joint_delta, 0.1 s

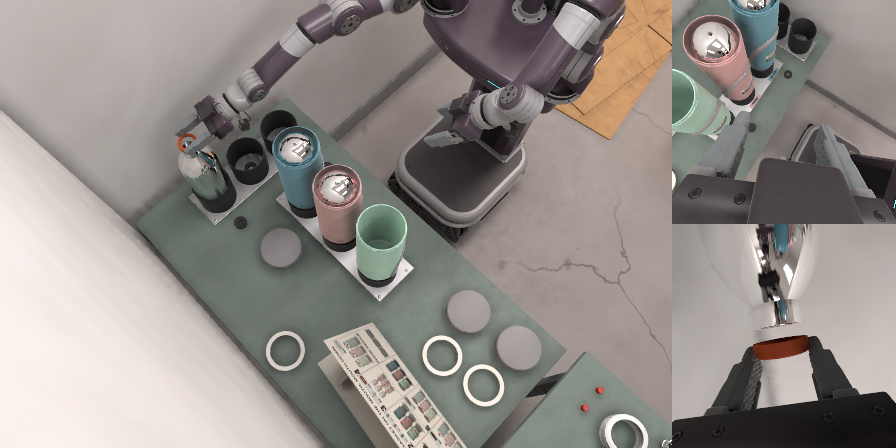R joints 14 82 -11 48 -1 -9 1, 823 -374 351, 91 -22 -34, 23 97 0, 50. L joints 6 9 -6 121 47 54 -103, 425 94 494, 23 -57 -79, -93 -38 0, 72. Torso joints 687. Base. Camera 996 411 1574, -22 -27 -94, -71 70 -4

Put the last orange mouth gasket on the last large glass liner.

R499497501504504498496490
